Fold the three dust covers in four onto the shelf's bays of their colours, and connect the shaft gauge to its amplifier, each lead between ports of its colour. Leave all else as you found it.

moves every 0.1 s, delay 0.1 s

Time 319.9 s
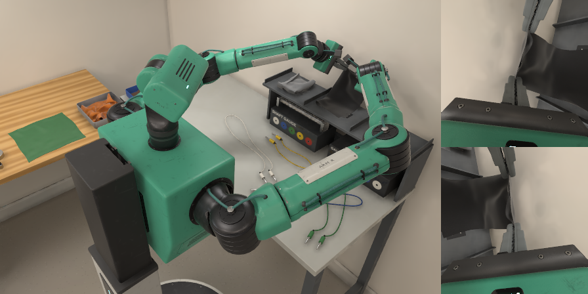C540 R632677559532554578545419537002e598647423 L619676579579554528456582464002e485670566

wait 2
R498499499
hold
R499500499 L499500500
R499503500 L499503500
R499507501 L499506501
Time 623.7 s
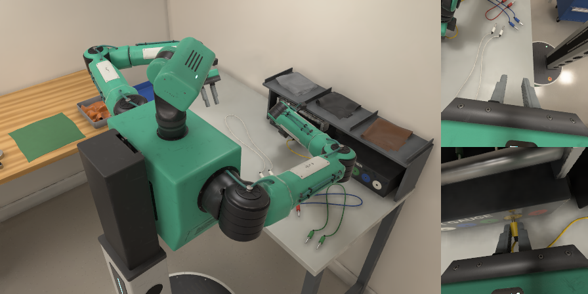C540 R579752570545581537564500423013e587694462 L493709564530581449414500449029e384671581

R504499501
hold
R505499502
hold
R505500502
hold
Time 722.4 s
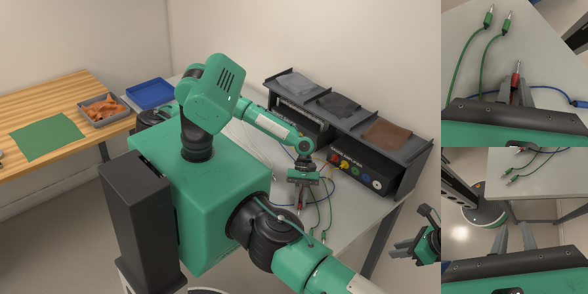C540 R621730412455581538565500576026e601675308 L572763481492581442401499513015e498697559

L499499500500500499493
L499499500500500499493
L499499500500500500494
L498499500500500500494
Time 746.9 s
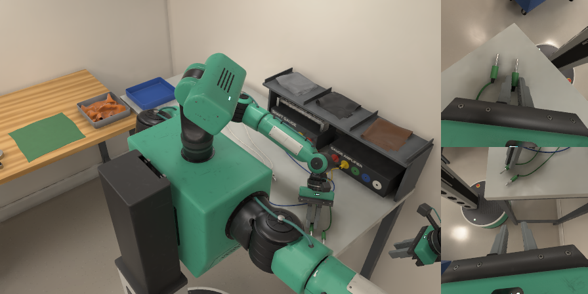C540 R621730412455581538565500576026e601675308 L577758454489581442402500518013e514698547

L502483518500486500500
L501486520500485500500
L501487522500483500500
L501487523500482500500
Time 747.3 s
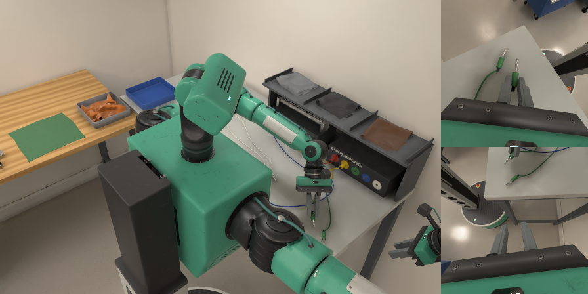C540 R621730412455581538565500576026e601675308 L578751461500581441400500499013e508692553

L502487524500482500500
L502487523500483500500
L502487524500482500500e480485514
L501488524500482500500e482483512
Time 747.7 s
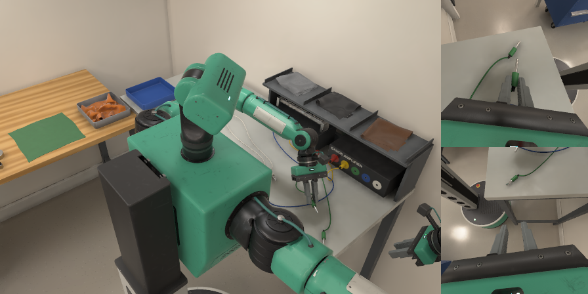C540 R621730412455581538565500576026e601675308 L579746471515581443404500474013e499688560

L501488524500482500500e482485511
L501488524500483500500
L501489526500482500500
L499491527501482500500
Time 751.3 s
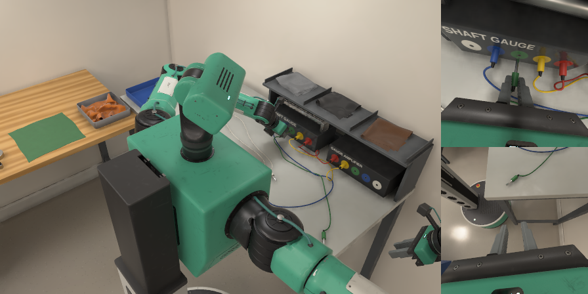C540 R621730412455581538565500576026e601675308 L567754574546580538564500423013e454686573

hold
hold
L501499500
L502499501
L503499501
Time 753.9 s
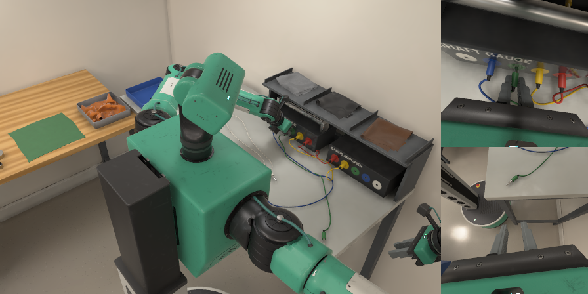C540 R621730412455581538565500576026e601675308 L572754578546580538563500423013e458686573

L505500505499500500500
L506500505500498500500
L505501504502497498500
L505501504503498496500
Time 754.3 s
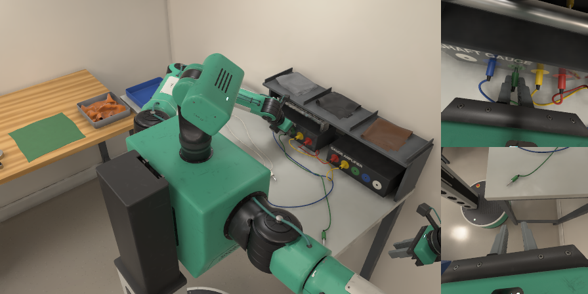C540 R621730412455581538565500576026e601675308 L572754578544581538565500424013e460685573

L505501504504499495500
L505501505503501495500
L505502505502503496500
L504501505501503498500
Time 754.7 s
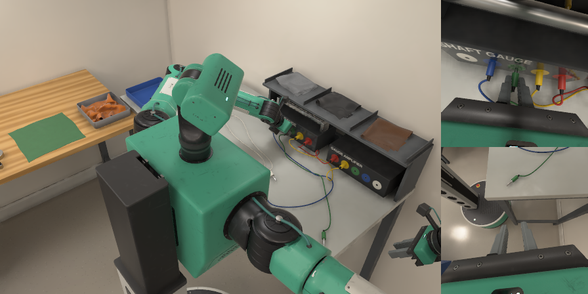C540 R621730412455581538565500576026e601675308 L572754578548578540564500423013e459686573

L504501505500503500500
L505501505499502501500
L505500505499501502500
L505500504499499502500
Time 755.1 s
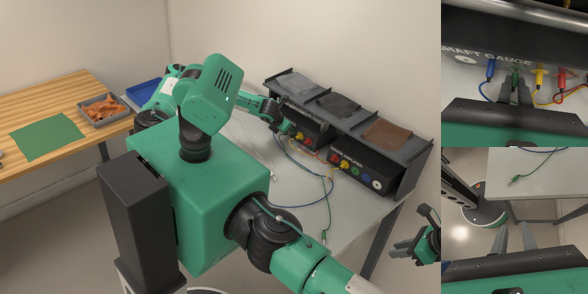C540 R621730412455581538565500576026e601675308 L573754578548580538562500421013e458685573

L505500504499498500500
L505500503500497499500
L504501503502497497500
L504501503503498496500
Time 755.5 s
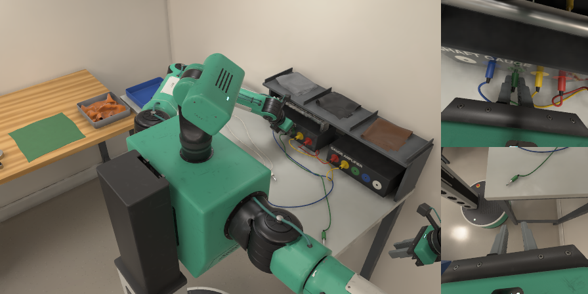C540 R621730412455581538565500576026e601675308 L573754579545581538564501423013e460685573

L504501503503499495500
L503502503503501496500
L503502503502502497500
L503502504501503498500
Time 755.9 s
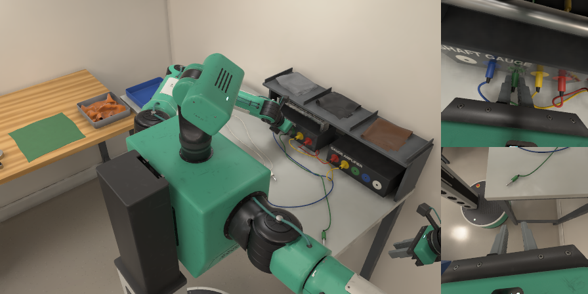C540 R621730412455581538565500576026e601675308 L573754579548578541564500423013e459686573

L503501504500503500500
L503501504499502501500
L503501503499501502500
L503501502499499501500
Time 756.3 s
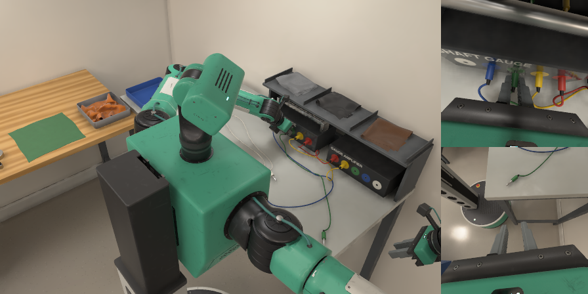C540 R621730412455581538565500576026e601675308 L573754579548579538562500421013e458686573

L502501502500498499500
hold
L501501501
hold
hold
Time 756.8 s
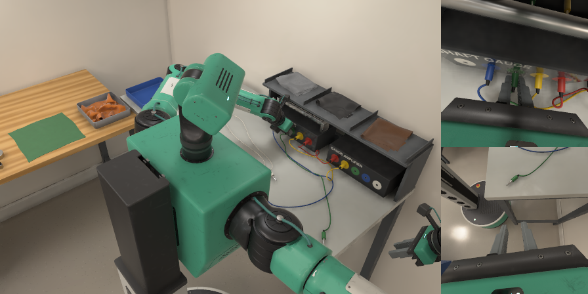C540 R621730412455581538565500576026e601675308 L574754579548579539563500422013e459686573

L502501502
L503501503
L504501504
L505501505
L505501505
L505501505e508499499
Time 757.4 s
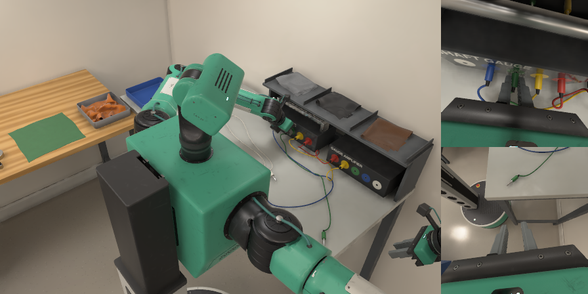C540 R621730411455581538565500576026e601675308 L574754580547579538563500422013e460686573

L505501504501500500500
L504501504500500501500
L504501503500499500500
L504501503501498498500
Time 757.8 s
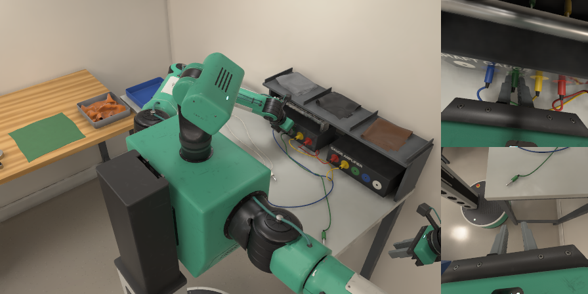C540 R621730412455581538565500576026e601675308 L575754580546580538563501423013e461685573

hold
L504501504502500497500
hold
L504501504502501497500
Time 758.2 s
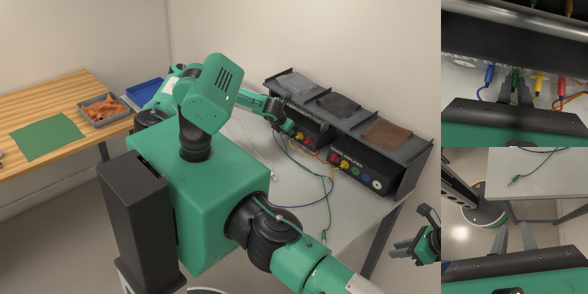C540 R621730412455581538565500576026e601675308 L575754580546579540564501423013e461685573

L504501504501502498500
L504501505
L504501505500501500500
L505501505500501500500
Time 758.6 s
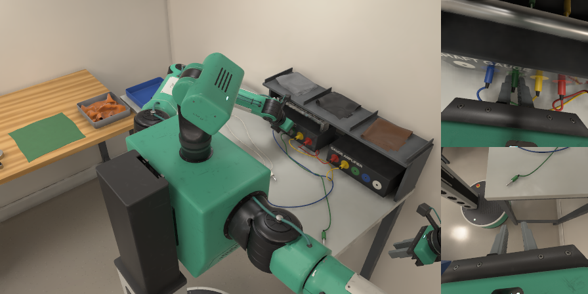C540 R621730412455581538565500576026e601675308 L575754580548579539563500422013e460685573

L505501504500500499500
L505501504501499498500
hold
hold
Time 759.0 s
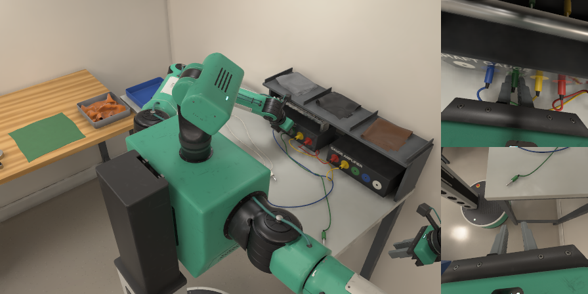C540 R621730412455581538565500576026e601675308 L575754580547579539563500422013e461685573

L503501503500500499500
L502500502
L500500501500500500500
L499499500
L499499499
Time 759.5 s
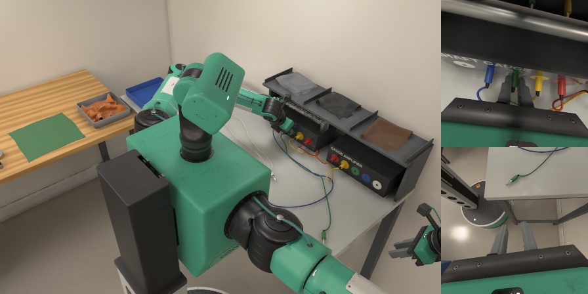C540 R621730412455581538565500576026e601675308 L575754580547579539563500422013e461685573

L498499498
hold
hold
hold
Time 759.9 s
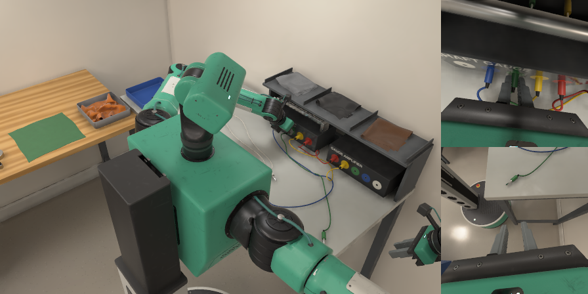C540 R621730412455581538565500576026e601675308 L575754580547579539563500423013e460685573

L499499499499500500513
hold
L499499500
hold
L497497499
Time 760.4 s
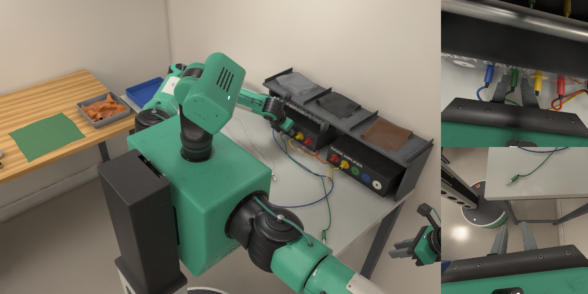C540 R621730412455581538565500576026e601675308 L575754580547580538563500423026e460685573

L494493496
L490488493
L487484491
L486482490e490489502
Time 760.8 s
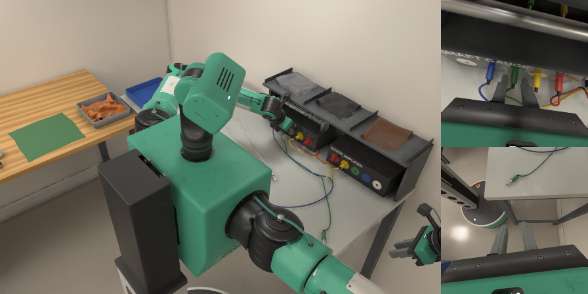C540 R621730412455581538565500576026e601675308 L573752578547580538563500423026e458684573

L487482490
L489486492
L493490495
L496495497
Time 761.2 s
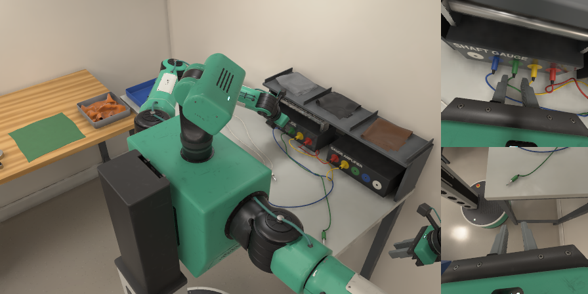C540 R621730412455581538565500576026e601675308 L568745575547580538563500423026e453680574

hold
hold
hold
L497499498501502500500
L496498495500506500500
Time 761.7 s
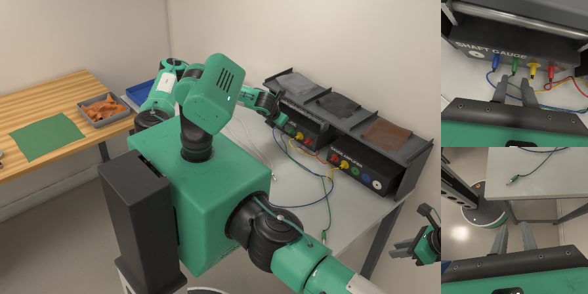C540 R621730412455581538565500576026e601675308 L567744574547580538563500423026e453680574

L494497490500510500500
L493497487500514500500
L491497484500517500500
L491496484500517500500
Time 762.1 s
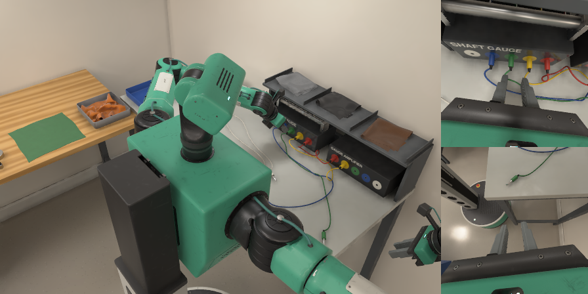C540 R621730412455581538565500576026e601675308 L565743570551580532552500415026e449679574

L491496483500518501500
L491496484499518501500e487491500
L490497483499518500500
L490497484499518500500
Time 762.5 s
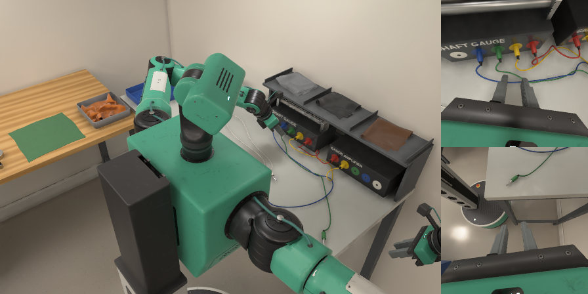C540 R621730412455581538565500576026e601675308 L562742563557581517528501404026e442677574

L491499485500518501500
L492500486500518500500
L493501486500518500500
L493502487500518500500
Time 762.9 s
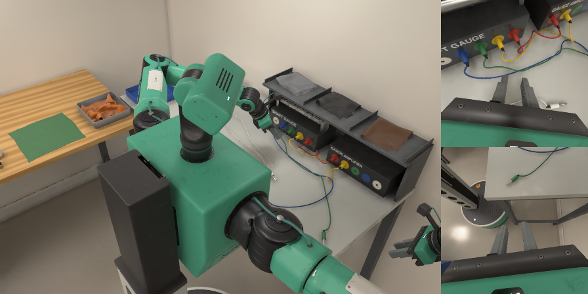C540 R621730412455581538565500576026e601675308 L559741557559581502503500400026e437676573

L493502488500518500500
L493503489499518500500
L494503489499518500500e502501500
L494503488500518500500e502499501
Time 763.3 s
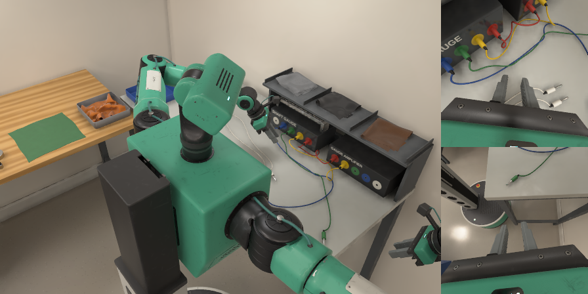C540 R621730412455581538565500576026e601675308 L556743552557581486476500403026e435676573

Re502500502 L493503488500518500500
L492503489500518500500
L493502489500518499500
L492505488500518500500
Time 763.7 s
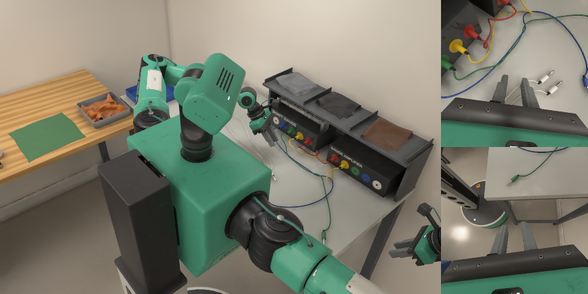C540 R621730412455581538565500576026e601675308 L554744547552581472452500412026e436676573

L493503489500517500500
L492503489500518500500
L492504488500518499500
L493505488500518499500
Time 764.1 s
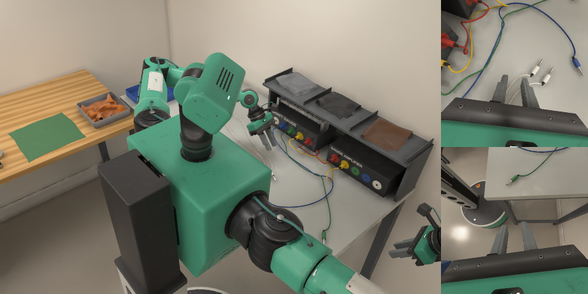C540 R621730412455581538565500576026e601675308 L551746542542581460431500428026e438679573

L493507486500518500500
L494509484500517500500
L495511484500517500500
L496510485500516500500
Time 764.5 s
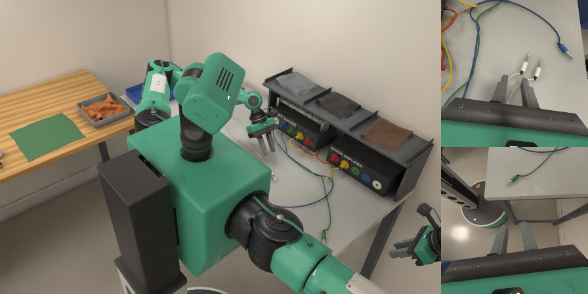C540 R621730412455581538565500576026e601675308 L549749536531581450415500448026e442682573

L496507488500512500500
L497505491500507500500
L498502496500504500500
hold
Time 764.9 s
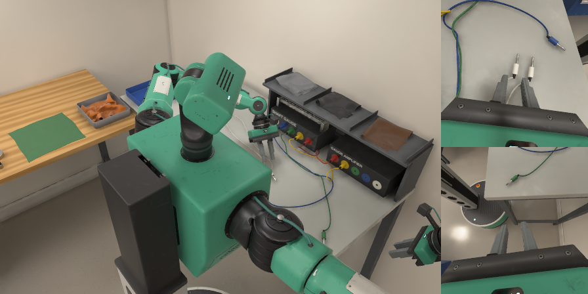C540 R621730412455581538565500576026e601675308 L548753531521581445407500464026e446685573

L499499500500500500500
hold
L499500500
L500503498e505499500
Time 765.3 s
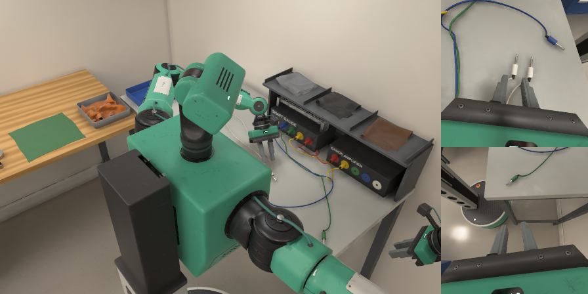C540 R621730412455581538565500576026e601675308 L547753531520581445406500465026e447685573

L501506494
L502510491
L502513489
L501513489
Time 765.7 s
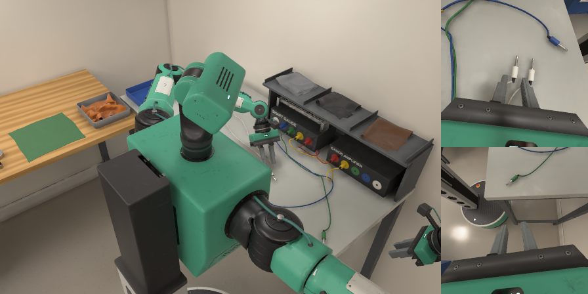C540 R621730412455581538565500576026e601675308 L548757528520581445406500465026e449685573

L501512491
L501510494
L501507495
L500505496
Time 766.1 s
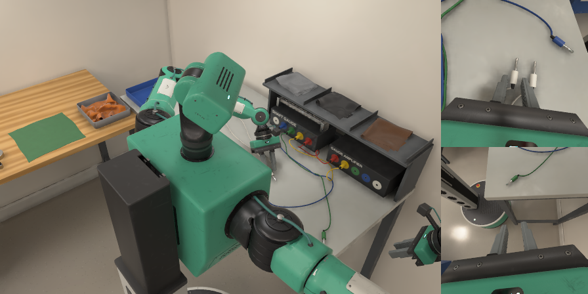C540 R621730412455581538565500576026e601675308 L549761525520581445406500465026e451688573

L500503498
hold
L499500500
L499499499500501500489
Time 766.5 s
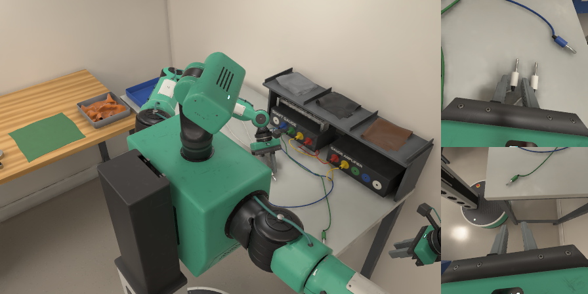C540 R621730412455581538565500576026e601675308 L550763524520581445406500465026e452689573

hold
L499499500
hold
L499499500500500500485
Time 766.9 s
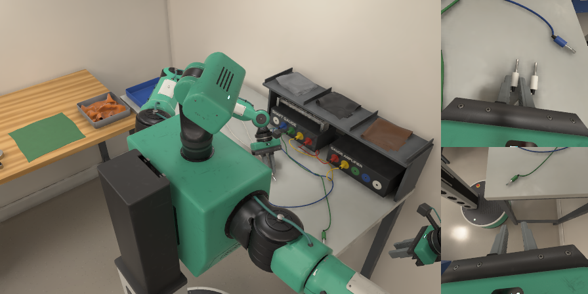C540 R621730412455581538565500576026e601675308 L550763524520581445406500466015e452689573

L499499500
hold
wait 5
L499496501500498500500
L498492503500497500500
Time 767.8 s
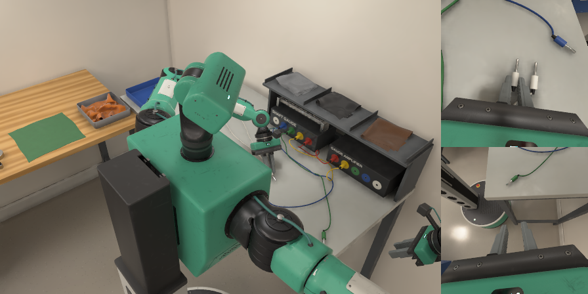C540 R621730412455581538565500576026e601675308 L550763524520581445406499466012e452689573

L497486506500495499500e492490502
L497482508500493499500
L497480510500491500500
L497482512500489501500
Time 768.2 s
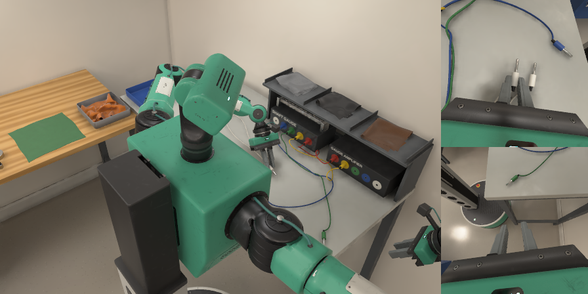C540 R621730412455581538565500576026e601675308 L549757527525581447409500458012e449686573

L497486514500487500500
L496489516500485500500
L496491518500483500500
L496492519500483500500
